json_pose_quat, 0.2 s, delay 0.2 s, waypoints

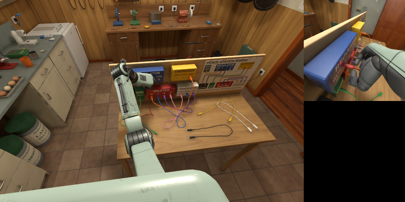R 76 746 259, 0 43 -90, 100 0 1, 9, tips 22 36 128, 24 77 130, 8 52 89, -13 48 79. Base. Head 83 48. Camera 39 79 847, 8 66 -74, 99 -12 0
{"arm": {"position": [0.076, 0.746, 0.259], "rotation": [0.153, -0.688, -0.692, -0.156], "gripper": 0.009, "thumb": [0.022, 0.036, 0.128], "index": [0.024, 0.077, 0.130], "middle": [0.008, 0.052, 0.089], "ring": [-0.013, 0.048, 0.079]}, "base": [0.000, 0.000, 0.000], "head": [1.452, 0.839]}

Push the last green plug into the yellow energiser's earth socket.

{"arm": {"position": [0.076, 0.743, 0.263], "rotation": [0.150, -0.689, -0.692, -0.152], "gripper": 0.010, "index": [0.023, 0.078, 0.130], "middle": [0.008, 0.052, 0.090], "ring": [-0.013, 0.048, 0.080]}, "base": [0.000, 0.000, 0.001]}
